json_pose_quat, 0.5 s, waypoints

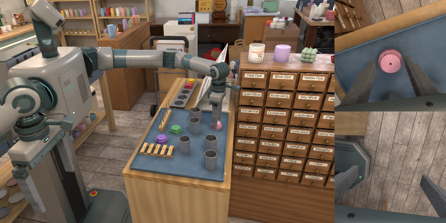R 306 -472 238, 0 0 -100, 0 -100 0, 128. L 715 194 43, 0 1 -100, -25 -97 0, 59. Camera 703 -872 715, -18 85 -50, 98 18 -6
{"right": {"position": [0.306, -0.472, 0.238], "rotation": [0.000, -1.000, 0.000, 0.001], "gripper": 0.128}, "left": {"position": [0.715, 0.194, 0.043], "rotation": [0.003, -0.992, 0.127, 0.003], "gripper": 0.059}}

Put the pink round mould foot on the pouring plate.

{"right": {"position": [0.305, -0.472, 0.238], "rotation": [-0.001, -1.000, -0.001, 0.001]}, "left": {"position": [0.715, 0.194, 0.033]}}
